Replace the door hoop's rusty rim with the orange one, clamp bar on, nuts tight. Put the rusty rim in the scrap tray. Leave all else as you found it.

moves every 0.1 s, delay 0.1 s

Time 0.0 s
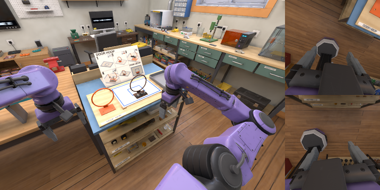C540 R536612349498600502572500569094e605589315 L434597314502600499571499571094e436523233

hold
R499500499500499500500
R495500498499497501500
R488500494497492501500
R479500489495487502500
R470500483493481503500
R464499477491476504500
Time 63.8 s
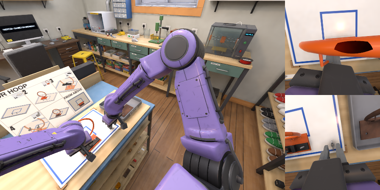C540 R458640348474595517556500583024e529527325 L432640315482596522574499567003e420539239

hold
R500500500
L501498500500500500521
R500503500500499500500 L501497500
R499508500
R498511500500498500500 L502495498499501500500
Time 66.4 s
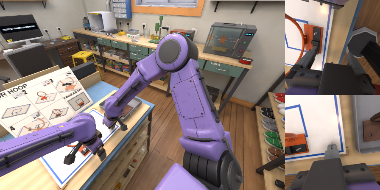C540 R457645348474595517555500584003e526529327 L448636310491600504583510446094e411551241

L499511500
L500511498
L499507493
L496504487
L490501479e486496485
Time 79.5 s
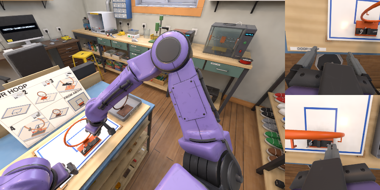C540 R442636331471595511535500594003e522527324 L431625276480596519564498577094e419518208

R494503492 L497496479499491500500
R497503496 L498499489499495500500
hold
hold
hold
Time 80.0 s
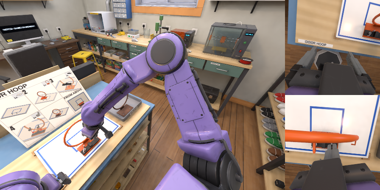C540 R440637328471595510533500594003e519528323 L431623269478596516555498583094e422515201

hold
R501501500
R501502499
hold
R500502500
R500502500
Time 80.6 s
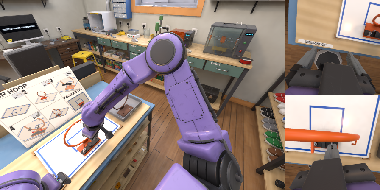C540 R441637328471595510533500594003e519528323 L431623269478596516555499583094e422515201

R500503500
R500505500
R500506500
R501507500
R501508500
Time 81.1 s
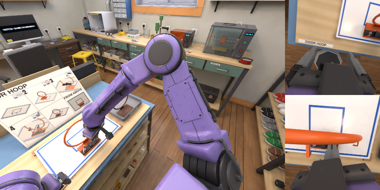C540 R440639328471595510533500594003e518529323 L431623269478596516555499583094e422515201

R501507500500504500500
R501505500500511500500
R501502500500518500500
R501501500500521499500
R501501500500521499500
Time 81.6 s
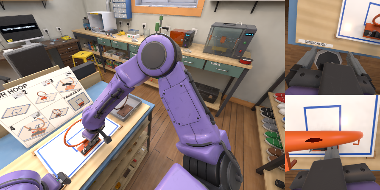C540 R440641328472595514546500589003e514527319 L431623269478596516555499583094e422515201

R501501500500521500500
R501501500500521500500
R501500500500522500500e487497482
R502499500500517500500
R501497500
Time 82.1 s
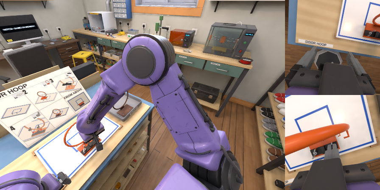C540 R440641328478595523572500570003e507524308 L431623269478596516555499583094e422515201

R501496500
R501496500500501500500
hold
hold
R502496500500500499521
R502495499
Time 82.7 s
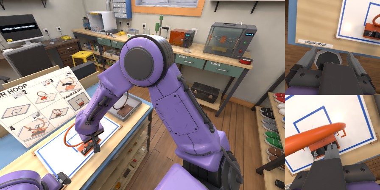C540 R440641328479595523575500566003e506524307 L431623269478596516555499583094e422515201

R503491498500498499500
R504489497500495499540
R506490497501487498540
R509494496502478496540
R512497494503468494500
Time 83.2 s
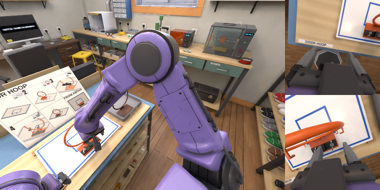C540 R442638327479595523571499570064e510522308 L431623269478596516555499583094e422515201

R514497494504461493500
R516497494504457492500
R516496493504456491500
R516496494504456491500e528512529
R516497494504455491500e527514528
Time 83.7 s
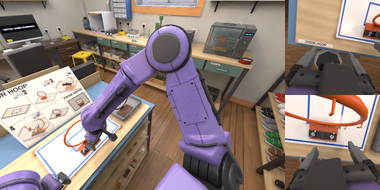C540 R448636325478596516520489597094e520524318 L431623269478596516555499583094e422515201

R515500497504455492500e524517528
R513503498503456492500e518519525
R511505500503457491500e513520523
R509505501503459491500e510520520
R507504502502464493500
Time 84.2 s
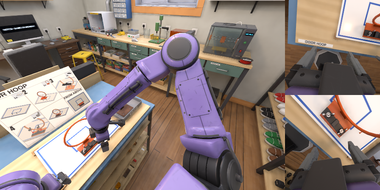C540 R455636323483598507452485587094e529531330 L430623269478596516555499583094e422515201

R505503501501471494500
R504502501501479496500
R503501500501486497500
R502500500501492498500
hold
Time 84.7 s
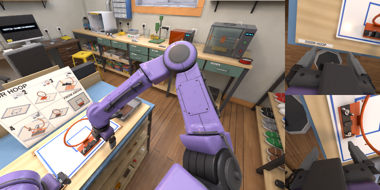C540 R458638324489599504419489558094e532537335 L431623269478596516555499583094e422515201

hold
hold
R499505500
R499510500
R499513500
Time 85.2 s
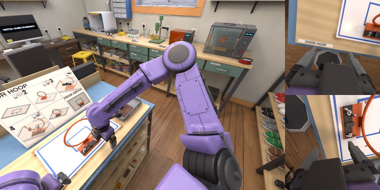C540 R458638324490599504418490556094e531537335 L431623269478596516555499583094e422515201

R499512499
R498508494
R496504488
R490501479
R485499475e480498492
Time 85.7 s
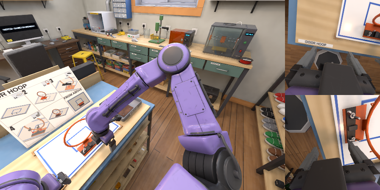C540 R457642321490599504418490556094e528538335 L431623269478596516555499583094e422515201

R478499480
R475499492
R480500510
R490500523
R504500532
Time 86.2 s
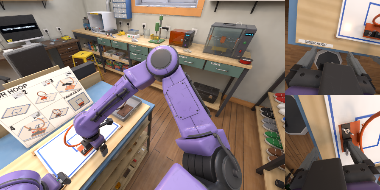C540 R448642318491599504418490556094e519538332 L431623269478596516555499583094e422515201

R516500533
R523501526e528503511
R525503508
R518501488
R508500475
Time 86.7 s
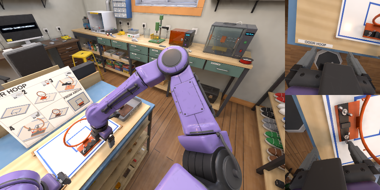C540 R455642326490599504418490556094e528540336 L431623268478596516555499583094e422515200

R494499468 L500499498
R483500470
R475500482
R474501498
R483500514e494511506
